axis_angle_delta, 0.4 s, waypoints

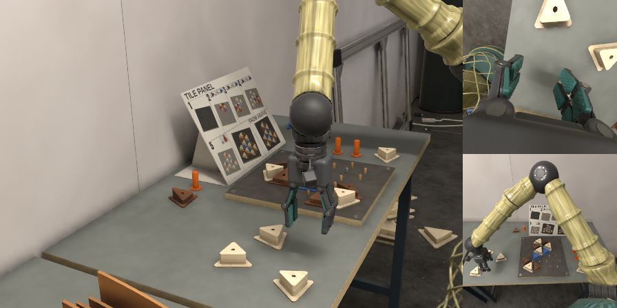R 707 -30 104, -1 0 -100, 67 -75 -1, 66. Base. Camera 1225 821 625, -35 -87 -35, -92 38 -3

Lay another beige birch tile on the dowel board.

position: 6.7 5.7 -1.8; rotation: 0.07 -0.04 -1.00 8.1
base: 0.0 0.0 0.0
